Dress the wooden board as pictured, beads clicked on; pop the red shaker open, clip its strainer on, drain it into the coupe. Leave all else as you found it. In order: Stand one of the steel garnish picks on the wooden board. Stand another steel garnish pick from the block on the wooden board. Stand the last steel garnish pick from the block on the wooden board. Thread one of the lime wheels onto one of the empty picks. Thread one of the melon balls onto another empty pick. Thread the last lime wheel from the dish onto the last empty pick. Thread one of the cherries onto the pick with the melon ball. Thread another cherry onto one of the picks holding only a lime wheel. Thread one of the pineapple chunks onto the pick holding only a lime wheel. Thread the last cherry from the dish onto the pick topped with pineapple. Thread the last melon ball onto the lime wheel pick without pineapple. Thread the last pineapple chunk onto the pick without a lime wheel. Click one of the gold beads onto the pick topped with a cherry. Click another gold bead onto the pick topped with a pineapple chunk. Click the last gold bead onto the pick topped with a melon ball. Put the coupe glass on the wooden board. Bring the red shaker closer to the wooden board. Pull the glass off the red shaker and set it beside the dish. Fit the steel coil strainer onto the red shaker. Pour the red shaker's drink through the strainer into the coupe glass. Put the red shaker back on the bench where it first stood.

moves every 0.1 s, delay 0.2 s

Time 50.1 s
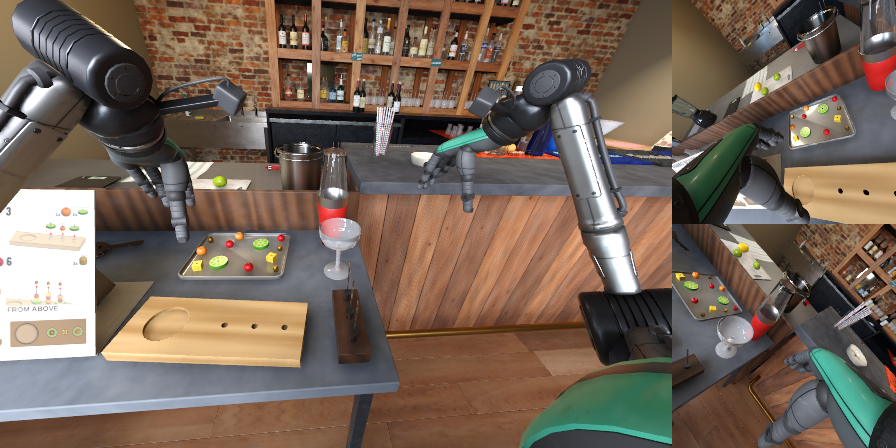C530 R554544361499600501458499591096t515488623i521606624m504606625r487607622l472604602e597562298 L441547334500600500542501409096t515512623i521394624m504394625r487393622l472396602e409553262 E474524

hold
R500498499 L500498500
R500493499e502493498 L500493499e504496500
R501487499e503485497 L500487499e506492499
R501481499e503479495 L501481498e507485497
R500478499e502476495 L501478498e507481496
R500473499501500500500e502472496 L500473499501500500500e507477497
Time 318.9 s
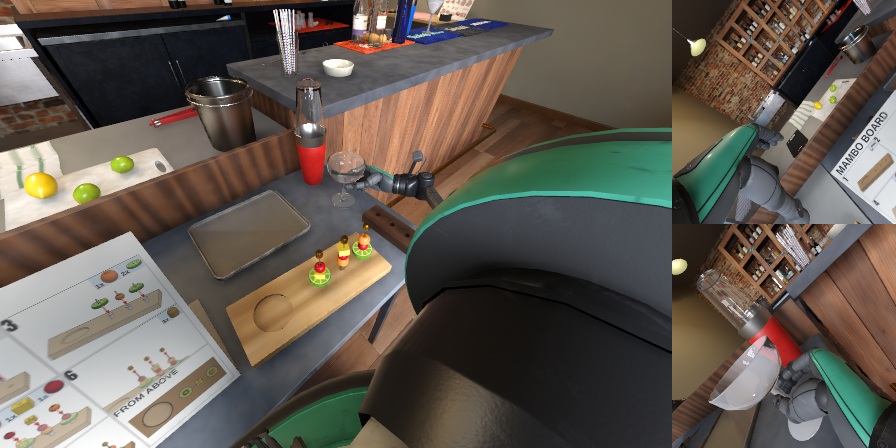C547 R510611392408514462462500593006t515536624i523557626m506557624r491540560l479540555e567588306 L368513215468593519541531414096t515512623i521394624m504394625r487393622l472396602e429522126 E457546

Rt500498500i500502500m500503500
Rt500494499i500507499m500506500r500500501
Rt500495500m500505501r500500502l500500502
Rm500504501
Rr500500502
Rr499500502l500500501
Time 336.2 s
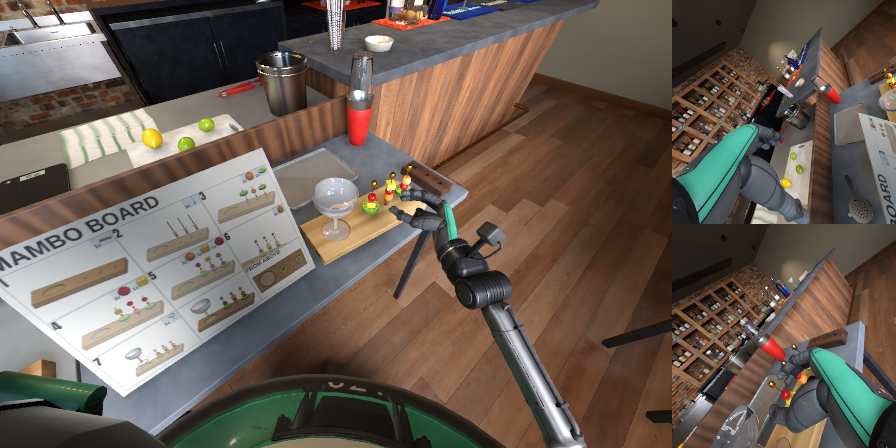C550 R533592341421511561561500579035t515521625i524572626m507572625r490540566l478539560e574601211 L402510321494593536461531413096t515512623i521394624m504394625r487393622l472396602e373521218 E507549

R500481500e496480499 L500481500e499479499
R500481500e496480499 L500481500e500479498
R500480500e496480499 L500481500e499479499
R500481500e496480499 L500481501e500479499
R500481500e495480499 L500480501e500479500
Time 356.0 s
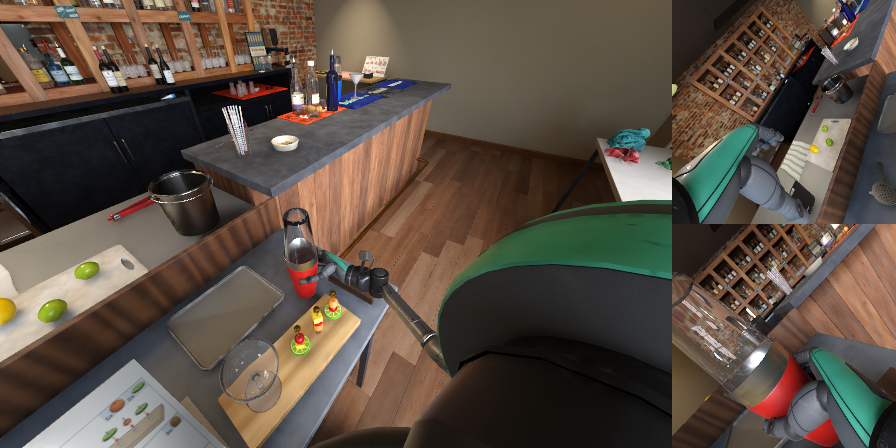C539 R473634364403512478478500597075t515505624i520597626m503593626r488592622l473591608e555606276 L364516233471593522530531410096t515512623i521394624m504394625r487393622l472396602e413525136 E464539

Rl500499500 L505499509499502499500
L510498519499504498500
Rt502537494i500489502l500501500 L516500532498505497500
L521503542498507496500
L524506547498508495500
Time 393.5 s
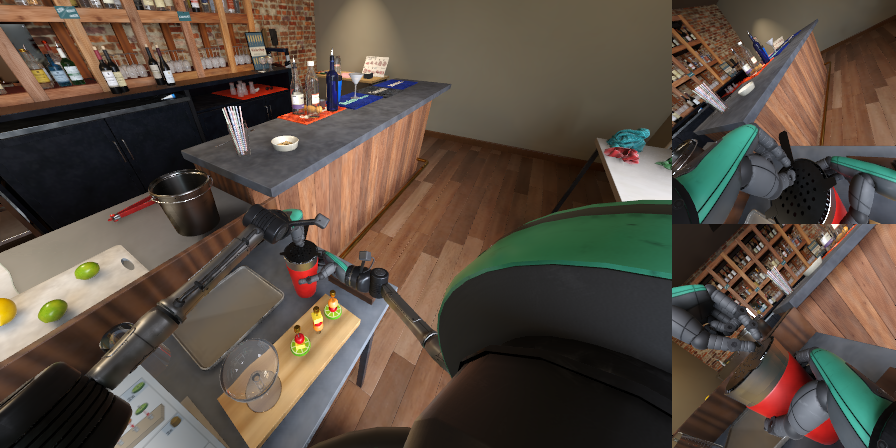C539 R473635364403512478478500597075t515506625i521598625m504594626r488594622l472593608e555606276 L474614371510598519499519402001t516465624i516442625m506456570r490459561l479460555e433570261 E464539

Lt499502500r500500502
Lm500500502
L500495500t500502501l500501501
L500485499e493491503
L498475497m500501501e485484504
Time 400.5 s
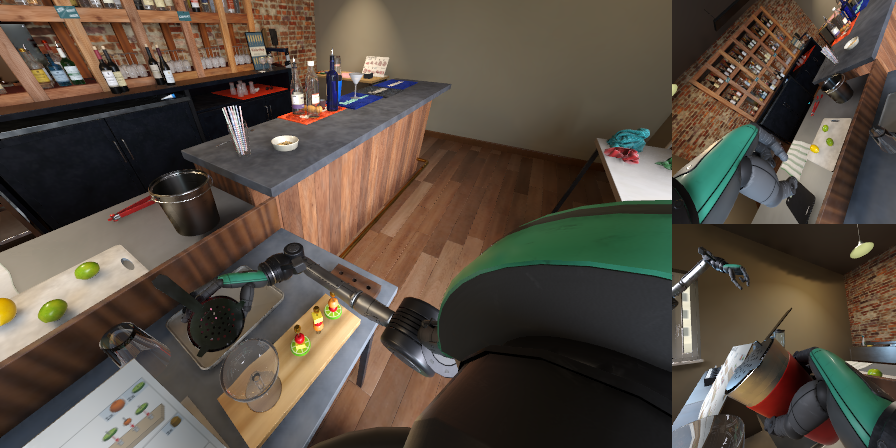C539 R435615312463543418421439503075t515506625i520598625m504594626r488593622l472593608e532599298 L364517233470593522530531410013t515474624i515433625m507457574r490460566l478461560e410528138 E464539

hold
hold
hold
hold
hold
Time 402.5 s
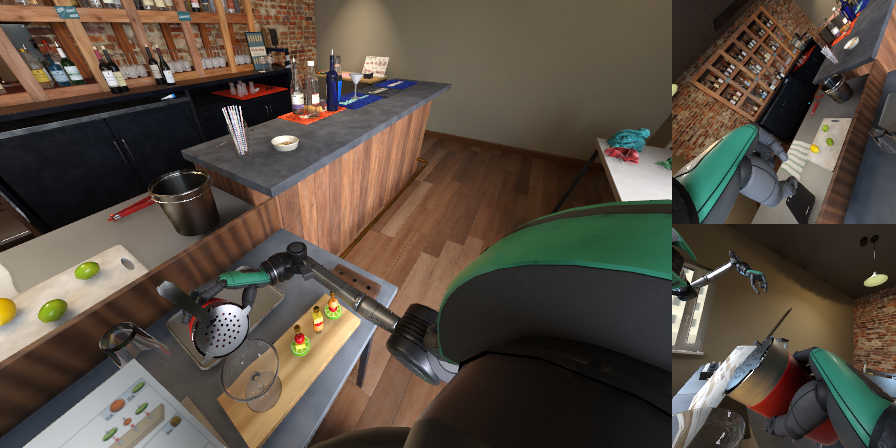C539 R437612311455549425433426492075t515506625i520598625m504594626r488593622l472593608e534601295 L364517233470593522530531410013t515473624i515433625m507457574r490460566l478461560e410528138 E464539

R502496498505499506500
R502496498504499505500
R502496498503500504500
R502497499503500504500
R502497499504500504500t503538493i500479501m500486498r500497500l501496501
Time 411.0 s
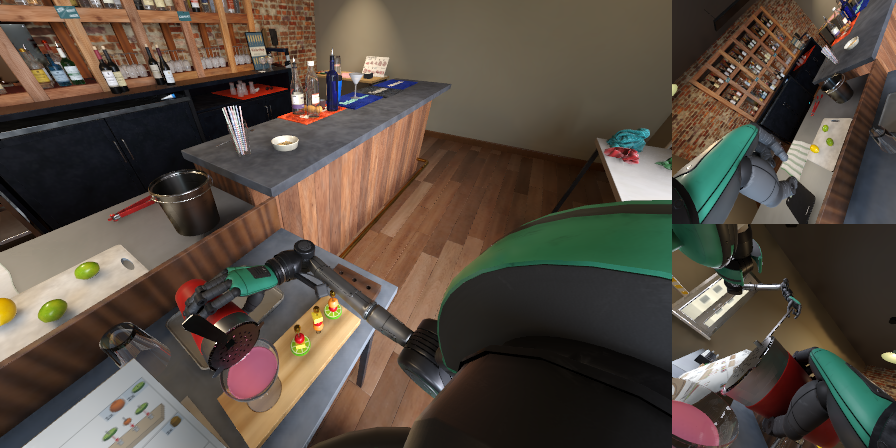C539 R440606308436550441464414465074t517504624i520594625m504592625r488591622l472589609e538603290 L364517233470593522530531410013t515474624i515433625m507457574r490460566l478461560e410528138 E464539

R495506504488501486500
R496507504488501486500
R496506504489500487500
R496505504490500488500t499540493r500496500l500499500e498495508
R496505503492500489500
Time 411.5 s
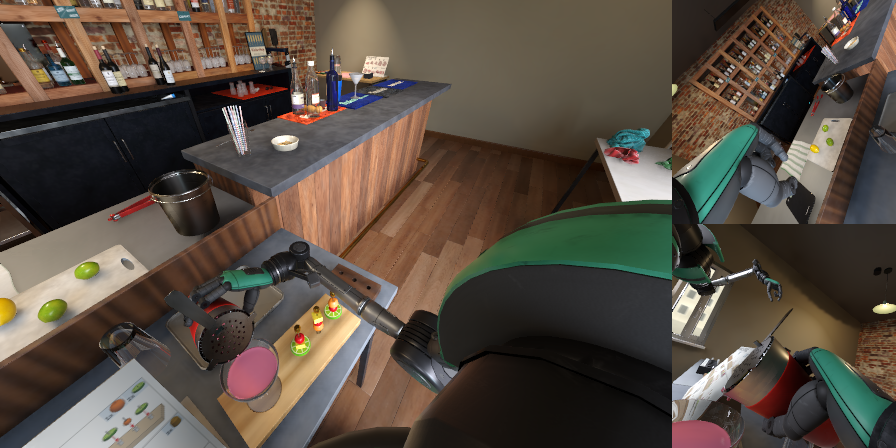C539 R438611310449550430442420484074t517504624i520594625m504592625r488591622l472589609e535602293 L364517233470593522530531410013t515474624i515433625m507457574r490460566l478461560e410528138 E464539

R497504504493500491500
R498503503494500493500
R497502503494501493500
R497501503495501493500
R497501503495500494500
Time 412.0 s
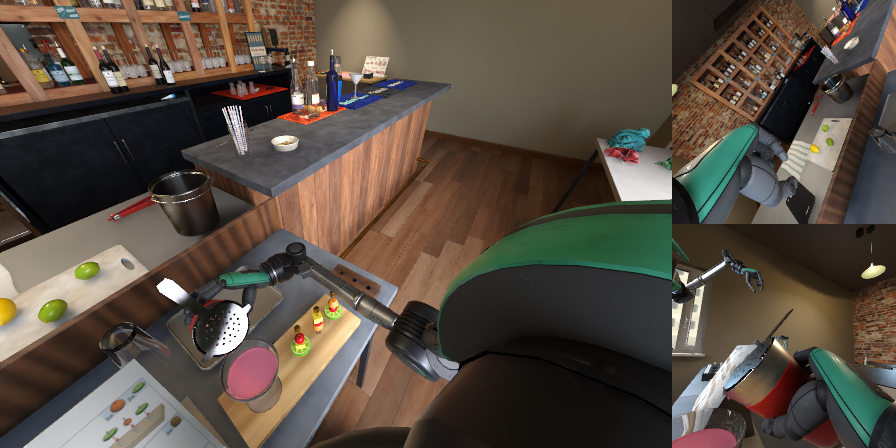C539 R436614311459547422428431496074t517504624i520594625m504592625r488591622l472589609e533600297 L364517233470593522530531410013t515474624i515433625m507457574r490460566l478461560e410528138 E464539

R495499506495501495500
R493497511496503496500
R492492521495506498500
R495490530494509499500
R503491536493512499500
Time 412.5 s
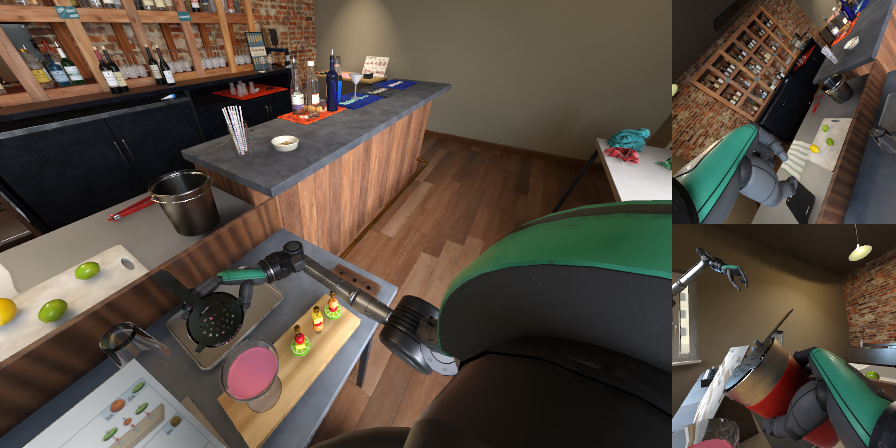C539 R434614314462543418421438504074t517504624i520594625m504592625r488591622l472589609e531598299 L364517233470593522530531410013t515474624i515433625m507457574r490460566l478461560e410528138 E464539

R513494537492514499500
R520497538491516499500
R523498537491516499500
R524499536490516499500
R524500534490516499500
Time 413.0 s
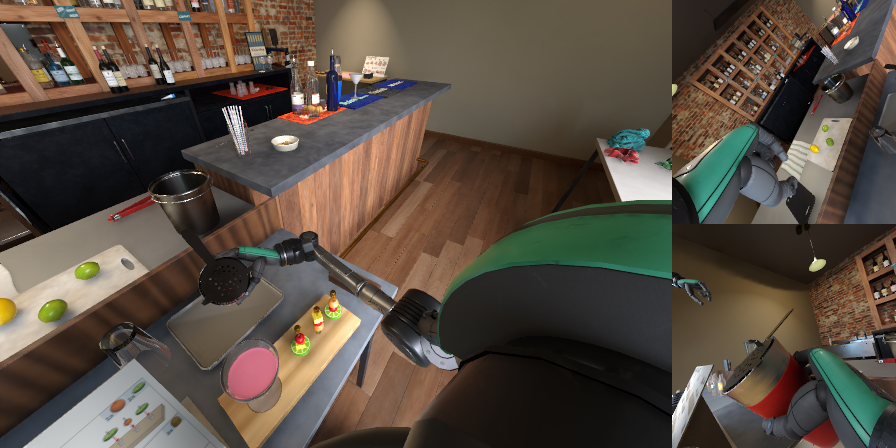C539 R437610333444533424424443531074t517504624i520594625m504592625r488591622l472589609e533598300 L364517233471593522530531410013t515474624i515433625m507457574r490460566l478461560e410528138 E464539

R524500534490516498500e520503496
R523500534491516498500e519502497
R523499533491516499500e516503496
R523500533490516499500
R522499533490516499500
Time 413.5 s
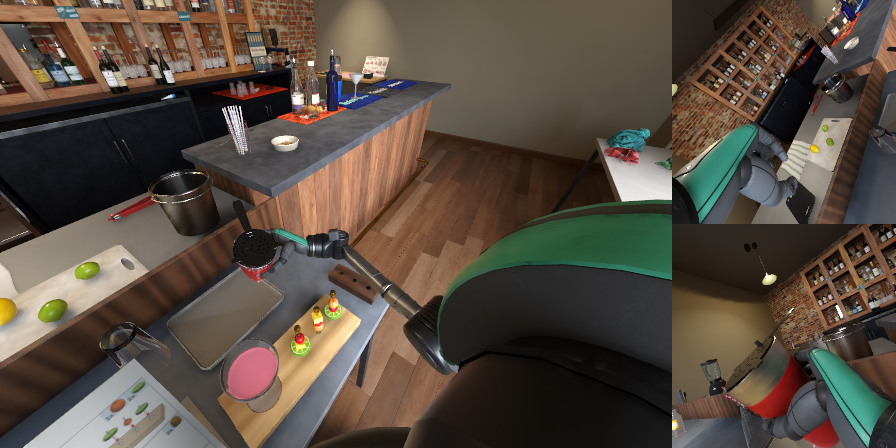C539 R449610353424522438437453561074t517504624i520594625m504592625r488591622l472589609e543599298 L364517233471593522530531410013t515474624i515433625m507457574r490460566l478461560e410528138 E464539

R522499532490516499500
R522499532491516499500
R522499532491516499500
R522499533490516498500
R522500534490516498500
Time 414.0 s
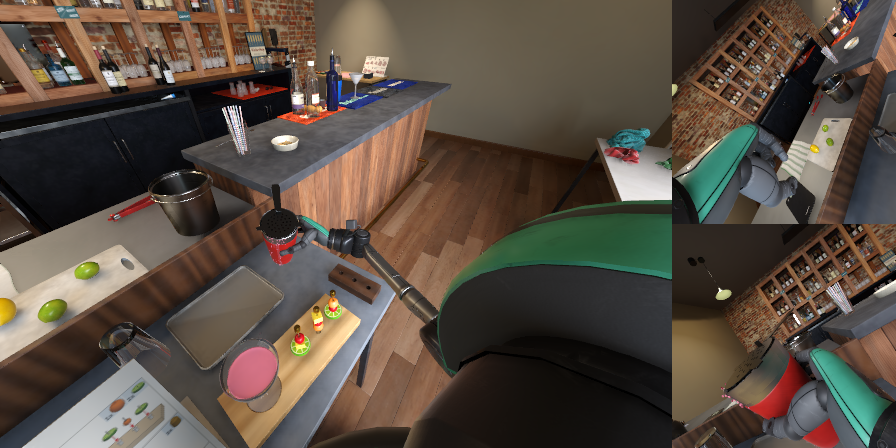C539 R460610371409513460458467585074t516504624i520594625m504592625r487591622l472589609e549600296 L364517233470593522530531410013t515474624i515433625m507457574r490460566l478461560e410528138 E464539

R522498534491516499500e511497503
R523500534491516499500
R522503533490516498500
R520507531491515498500
R516513525492514499500
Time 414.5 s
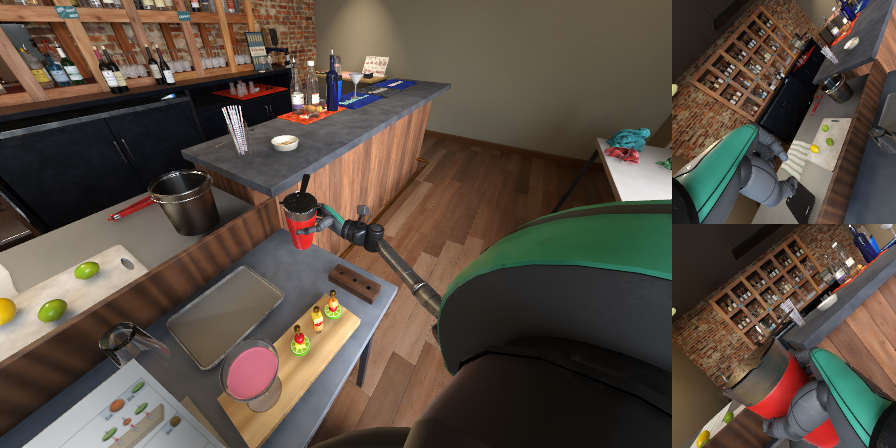C539 R472609390402510486485485598074t516504624i520594625m504592625r487591622l472589609e554599296 L364517233470593522530531410013t515474624i515433625m507457574r490460566l478461560e410528138 E464539

R512519518493511499500t501540493m500487499l501500500
R507521511495508499500
R503517505498505499500
R501510501
R500503500500501500500
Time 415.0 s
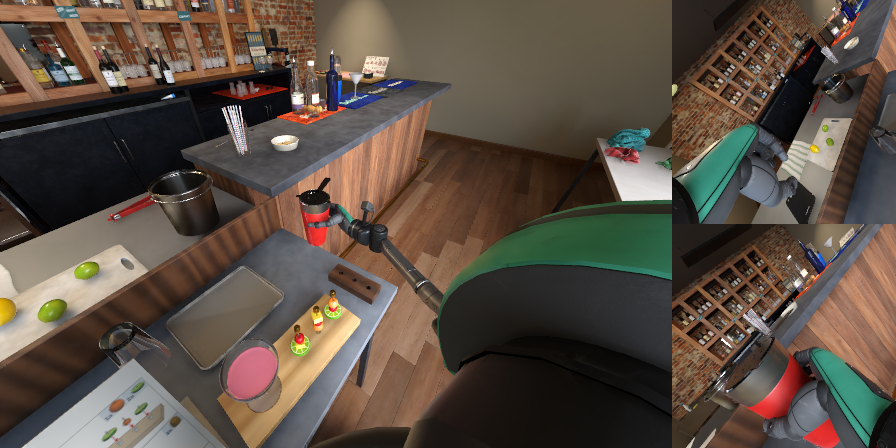C539 R480619403401512507507499600074t516504624i520594625m504592625r487591622l473590609e553599297 L364517233470593522530531410013t515474624i515433625m507457574r490460566l478461560e410528138 E464539

hold
hold
hold
Rt503540493i500482501l500499500
hold
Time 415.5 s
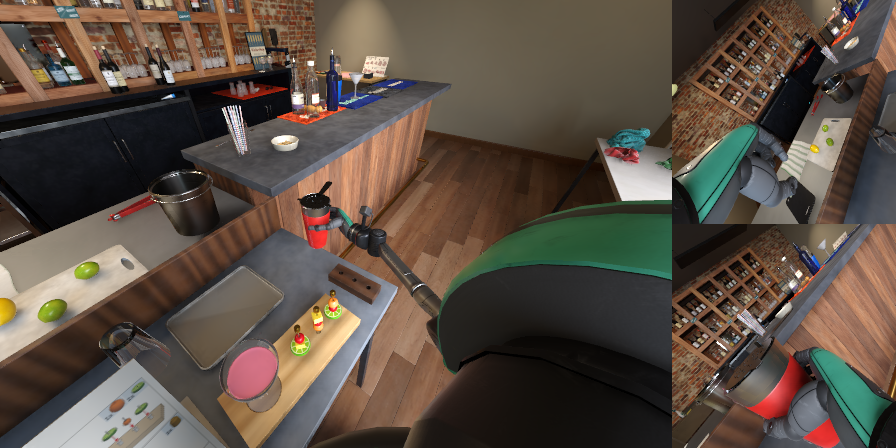C539 R481620404401512509509499600074t516504624i520594625m504592625r487591622l473590609e552599297 L364517233470593522530531410013t515473624i515433625m507457574r490460566l478461560e410528138 E464539

B501499505
B505494519
B510488536
R500500502499500500500 B514483549
B515482554
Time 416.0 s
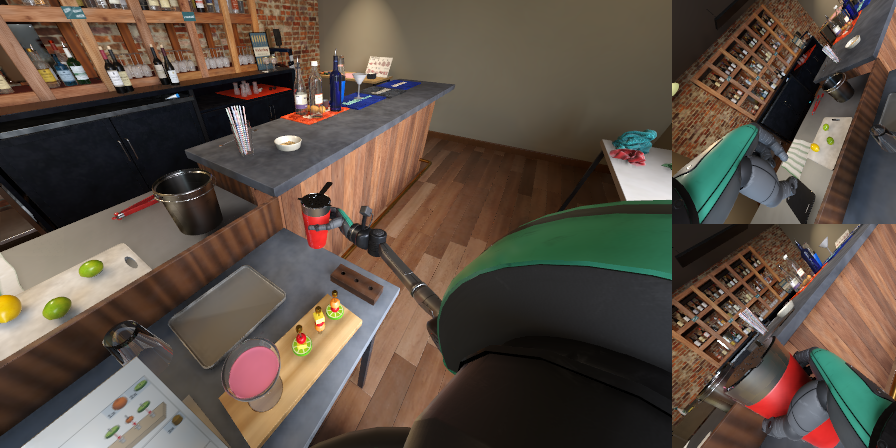C539 R481620404401512509509499600074t517504624i520594625m504592625r487591622l472588609e552599298 L364517233471593522530531410013t515474624i515433625m507457574r490460566l478461560e410528139 E464539

B514484550
B510488537
B505494518
hold
hold
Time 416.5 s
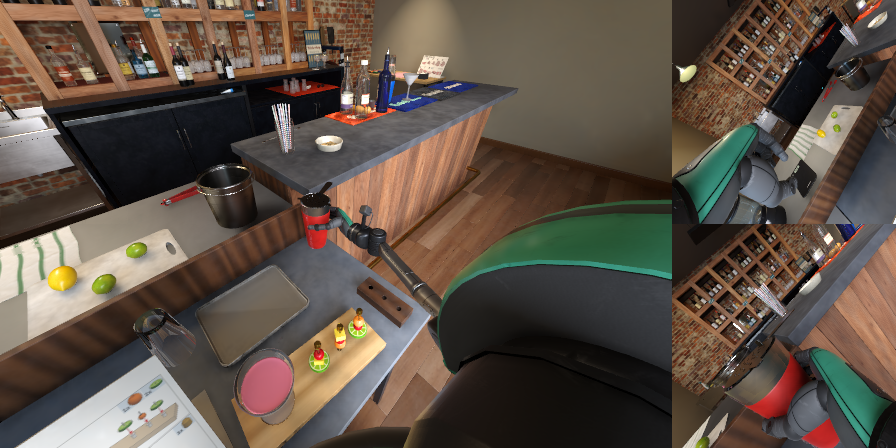C540 R480621403401512509509500600074t517504624i520594625m504592625r487591622l472588609e551599296 L364516233470593522530531410013t515474624i515433625m507457574r490460566l478461560e410528136 E464539

hold
hold
hold
Rt500540493i501482501l499501500
hold
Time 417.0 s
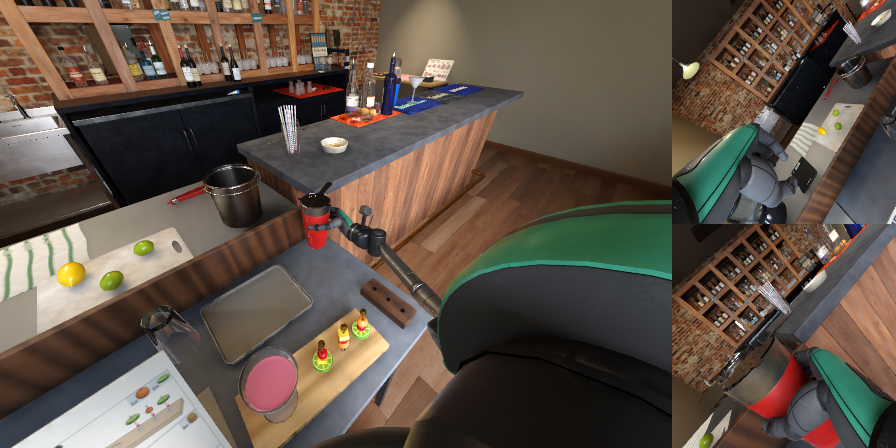C539 R480620404401512509509500600074t517504624i520594625m504592625r487591622l472588609e552599297 L364517233470593522530531410013t515474624i515433625m507457574r490460566l478461560e410528138 E464539

R500498498
hold
hold
hold
hold
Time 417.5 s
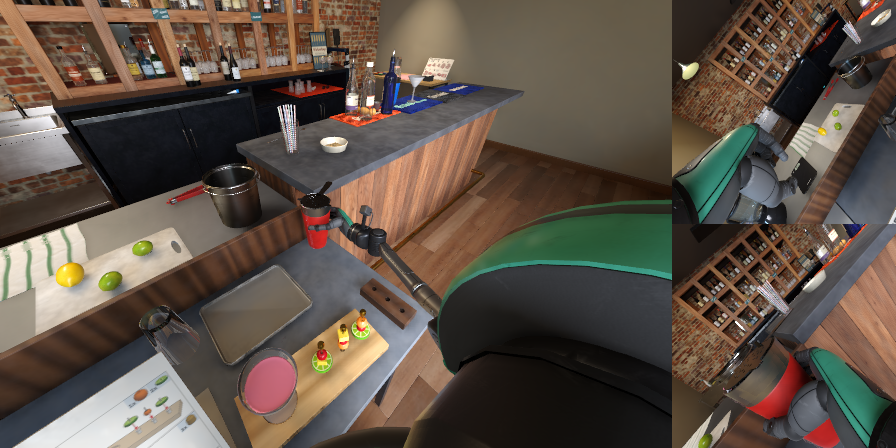C539 R481620404401512509509500600074t516504624i520594625m504592626r487591622l472590609e552599297 L364517233470593522530531410013t515474624i515433625m507457574r490460566l478461560e410528138 E464539

R497505501
R494511502
R492516503
R491518504
R492516504
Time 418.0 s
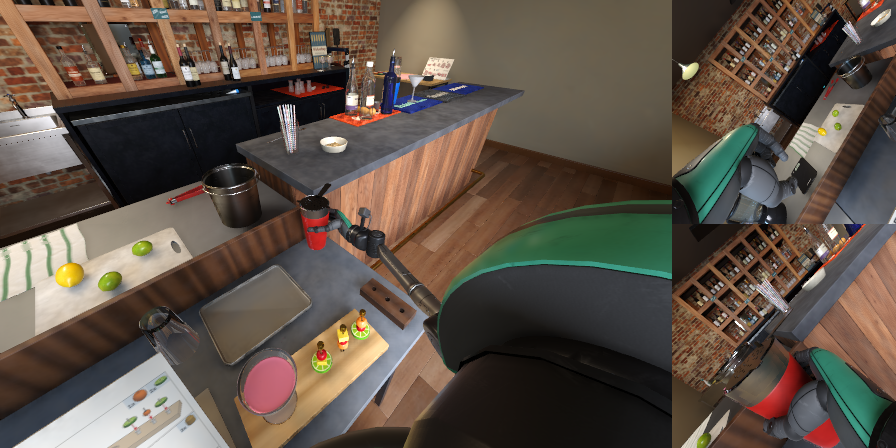C539 R479623404401512509509500600074t516504624i520594625m504592626r487591622l472590609e549599298 L364516233470593522530531410013t515474624i515433625m507457574r490460566l478461560e410528138 E464539

R494511503
R497505501t503540493l501499500
hold
R501499500
R501499500l500497501
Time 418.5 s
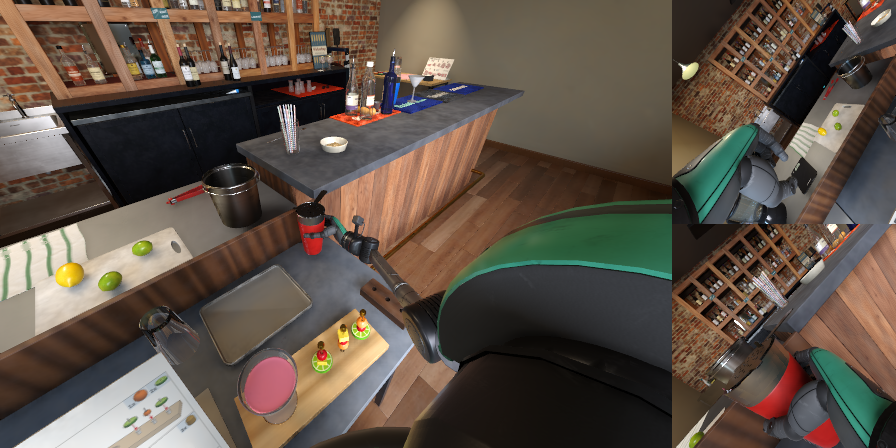C539 R476630406401512508508500600074t516504624i520594625m504592626r487591622l472590609e541598301 L364517233470593522530531410013t515474624i515433625m507457574r490460566l478461560e410528138 E464539

hold
hold
hold
hold
hold
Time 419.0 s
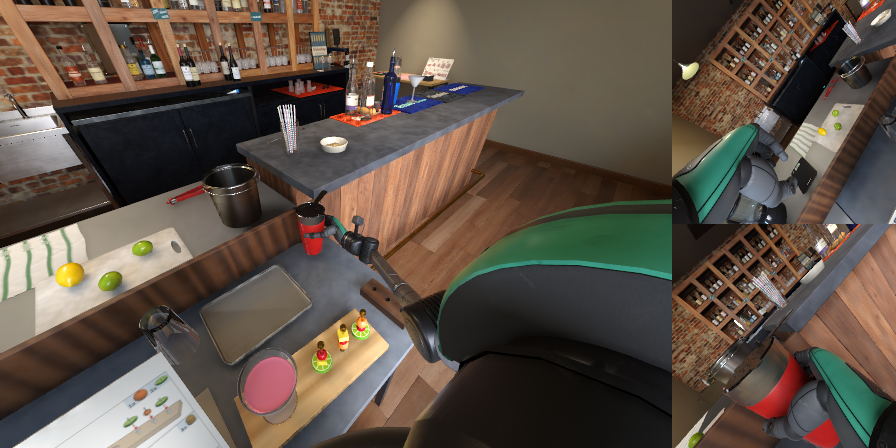C539 R476630406401512509509500600074t516504624i520594625m504592626r487591622l472589609e541598301 L364517233470593522530531410013t515474624i515433625m507457574r490460566l478461560e410528138 E464539

hold
Rt503540493l500499500
hold
hold
hold
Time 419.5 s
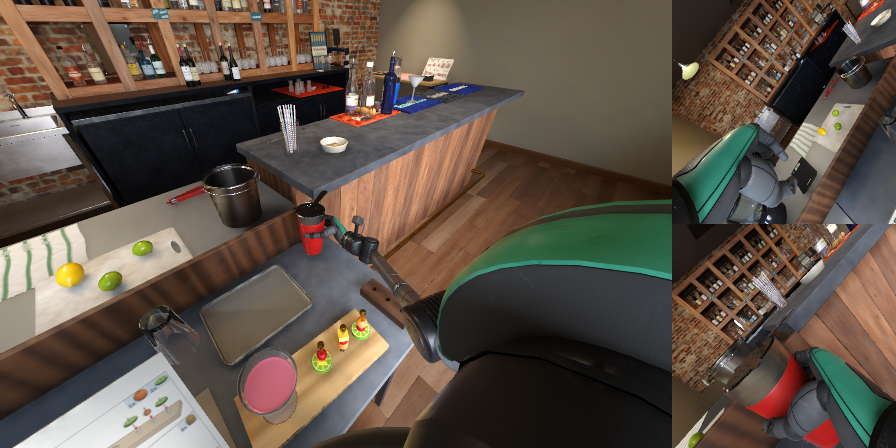C539 R476630406401512509509500600074t516504624i520594625m504592626r487591622l472589609e541598301 L364517233470593522530531410013t515474624i515433625m507457574r490460566l478461560e410528138 E464539

hold
hold
hold
hold
hold
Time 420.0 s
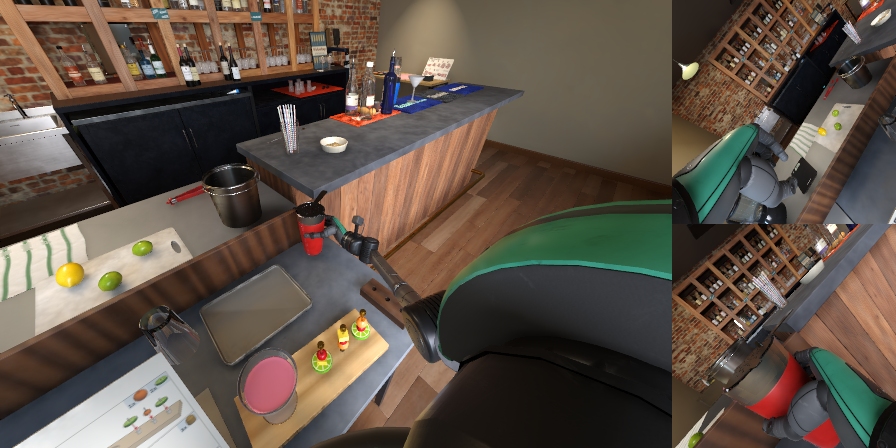C539 R476630406401512509509500600074t517504624i520594625m504592626r487591622l472589609e541598301 L364517233470593522530531410013t515474624i515433625m507457574r490460566l478461560e410528138 E464539

hold
hold
hold
hold
hold
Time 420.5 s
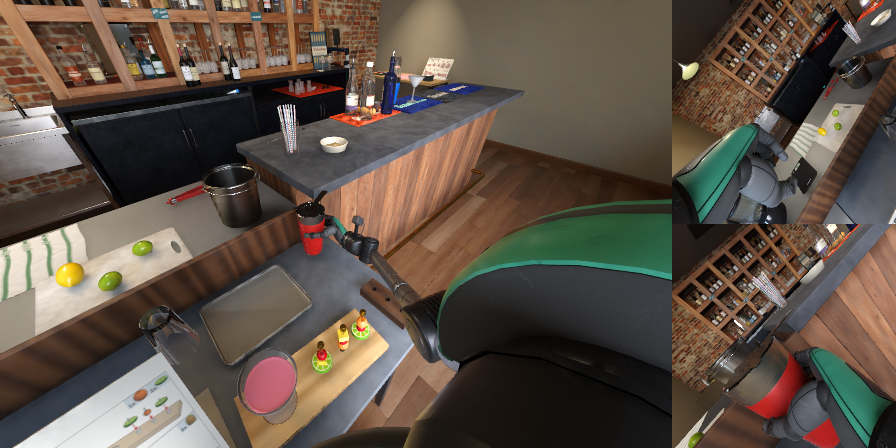C539 R476630406401512509509500600074t517504624i520594625m504592626r487591622l472589609e541598301 L364517233470593522530531410013t515474624i515433625m507457574r490460566l478461560e410528138 E464539

hold
hold
hold
hold
hold
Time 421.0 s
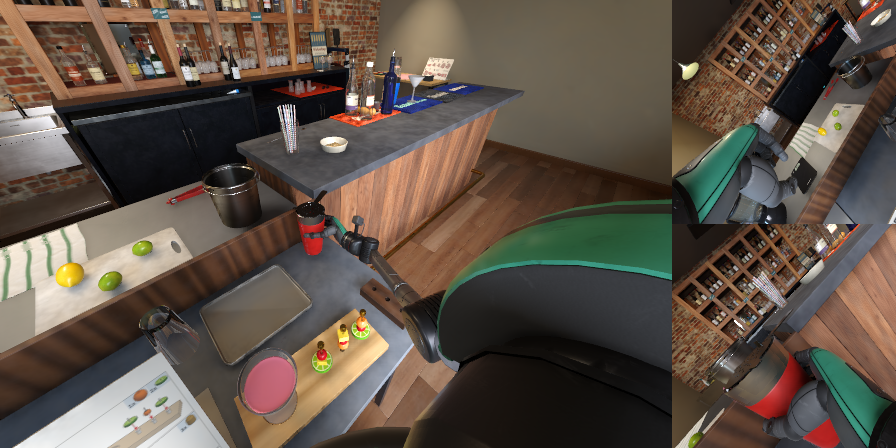C539 R476630406401512509509500600074t517504624i520594625m504592626r487591622l472589609e541598301 L364517233470593522530531410013t515474624i515433625m507457574r490460566l478461560e410528138 E464539

hold
hold
hold
hold
hold
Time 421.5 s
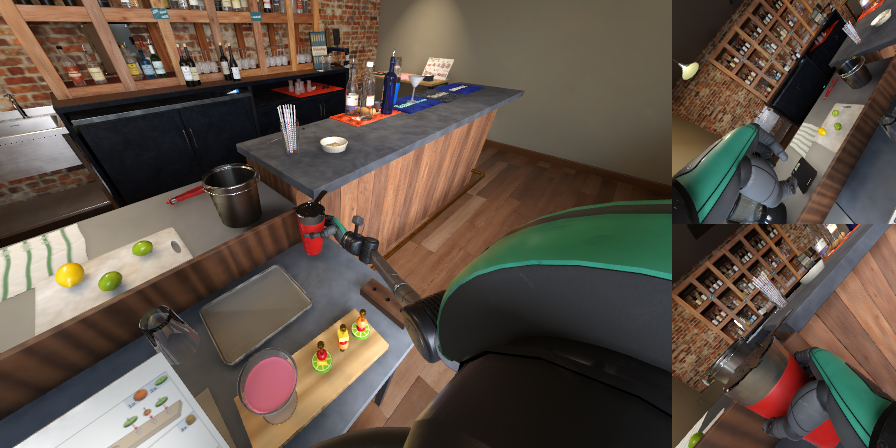C539 R476630406401512509509500600074t517504624i520594625m504592626r487591622l472589609e541598301 L364517233470593522530531410013t515473624i515433625m507457574r490460566l478461560e410528138 E464539

hold
hold
hold
hold
hold
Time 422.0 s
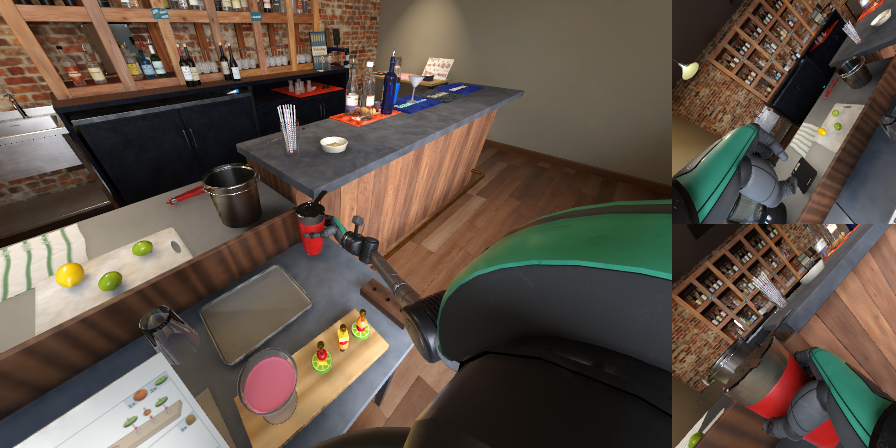C539 R476630406401512509509500600074t517504624i520594625m504592626r487591622l472589609e541598301 L364517233470593522530531410013t515474624i515433625m507457574r490460566l478461560e410528138 E464539

hold
hold
hold
hold
hold
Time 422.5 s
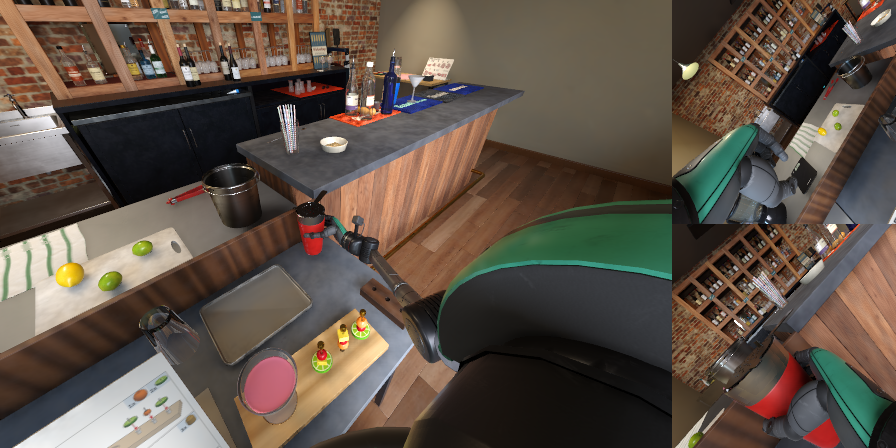C539 R476630406401512509509500600074t517504624i520594625m504592626r487591622l472589609e541598301 L364517233470593522530531410013t515474624i515433625m507457574r490460566l478461560e410528138 E464539

R501504500
R501508501i500482501m501487498l501499500
R500510501
R500508500
R500504499
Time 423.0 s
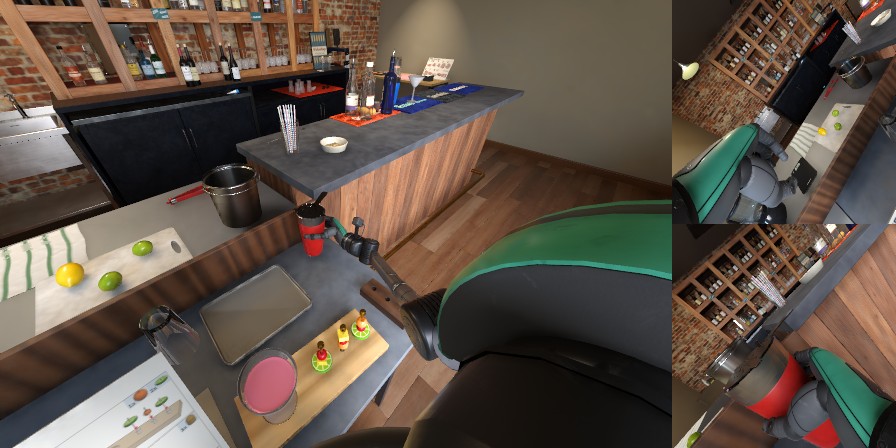C539 R476633406401512509509500600074t517504624i520594625m504592625r487591622l472589609e539597303 L364517233470593522530531410013t515474624i515433625m507457574r490460566l478461560e410528138 E464539

R500501499
hold
hold
hold
hold
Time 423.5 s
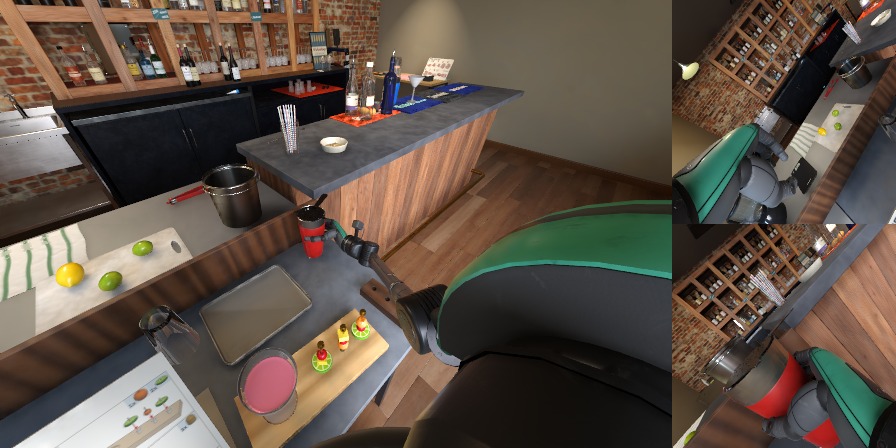C539 R476634406401512509509500600074t517504624i520594625m504592625r488591622l473589609e538596304 L364517233470593522530531410013t515474624i515433625m507457574r490460566l478461560e410528138 E464539

hold
R500501500t501525498i500489501m500492499r500497500
Rt500504500i500498500m500499500r500499500l500499500
Rt500499500i500501500m500501500r500501500l500501500
Rt500499500i500501500m500501500r500502500l501499501
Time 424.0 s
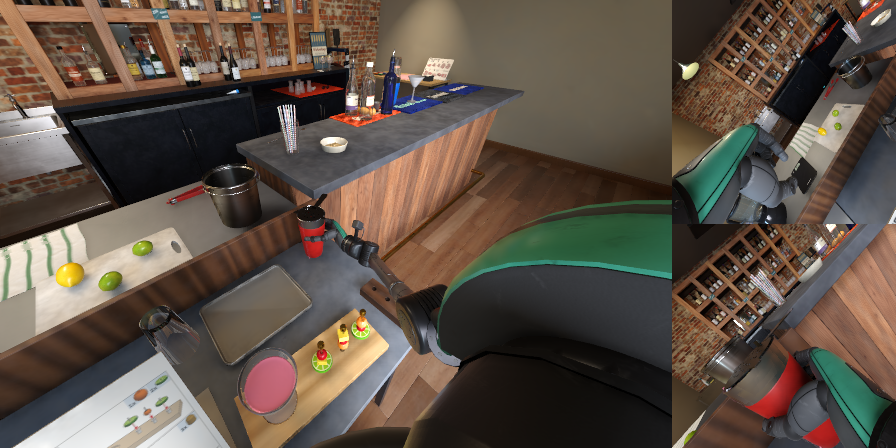C539 R476635406401512509509499600074t517504624i521595625m504592625r488591622l473589609e538596304 L364517233470593522530531410013t515474624i515433625m507457574r490460566l478461560e410528138 E464539

Rt500499500i500502500m500502500r500503500l501500500
Rt500499500i500503500m500503500r500503500l500503499
Rt499492500i500505500m500507500r500507500l499508497
Rt499488499i500505500m500512500r500511500l499515493
Rt499487497i500504500r500508500l499510495
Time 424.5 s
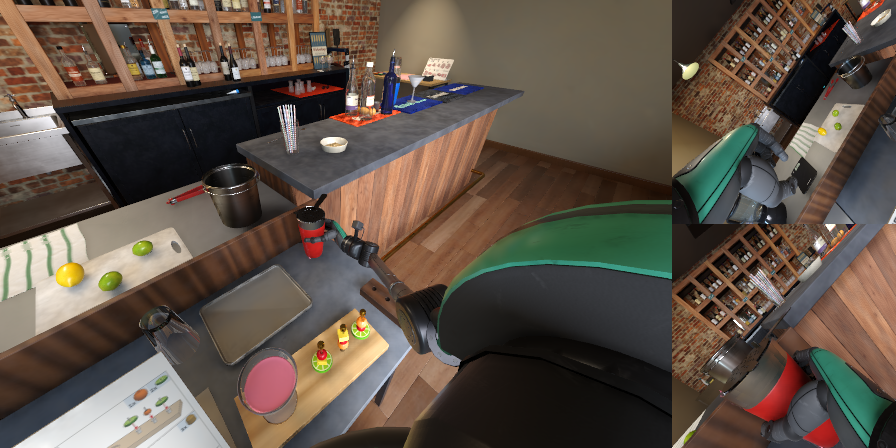C539 R476635406401512509509500600083t517499624i521598625m504595625r488595622l474590609e538596304 L364517233470593522530531410013t515474624i515433625m507457574r490460566l478461560e410528138 E464539

Rt499494499i500505499r500506500l499507496
Rt499499500i500503499l499505497
hold
hold
hold
